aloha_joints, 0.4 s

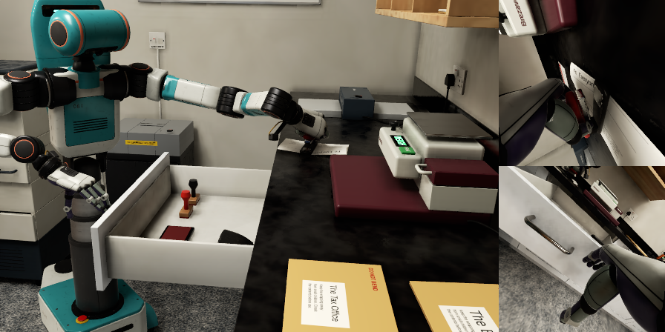R joints 85 74 -95 131 -123 33 -156, 460 -160 819, 14 14 -98, 69 69 20, 93, tips 15 -10 122, 21 103 119, 4 105 123, -13 105 119, -28 102 98. L joints 83 42 -61 66 11 -111 14, 611 506 948, -56 61 -56, -79 -60 14, 19, tips 16 -29 121, 21 -58 122, 5 -66 123, -12 -61 120, -28 -60 108. Torso joints 288. Camera 1668 -584 1354, -74 59 -32, 62 79 1
[1.441, 0.734, -1.066, 1.145, 0.199, -1.932, 0.247, 0.20, 0.016, -0.029, 0.121, 0.021, -0.058, 0.122, 0.005, -0.066, 0.123, -0.012, -0.061, 0.120, -0.028, -0.060, 0.108, 1.479, 1.294, -1.657, 2.279, -2.142, 0.569, -2.716, 1.00, 0.015, -0.010, 0.122, 0.021, 0.103, 0.119, 0.004, 0.105, 0.123, -0.013, 0.105, 0.119, -0.028, 0.102, 0.098, 0.288]

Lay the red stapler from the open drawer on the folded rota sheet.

[1.441, 0.734, -1.065, 1.145, 0.200, -1.933, 0.247, 0.25, 0.016, -0.026, 0.121, 0.021, -0.062, 0.122, 0.005, -0.071, 0.123, -0.012, -0.065, 0.120, -0.028, -0.064, 0.108, 1.479, 1.294, -1.657, 2.279, -2.142, 0.569, -2.716, 1.00, 0.015, -0.010, 0.122, 0.021, 0.103, 0.119, 0.004, 0.105, 0.123, -0.013, 0.105, 0.119, -0.028, 0.101, 0.098, 0.288]
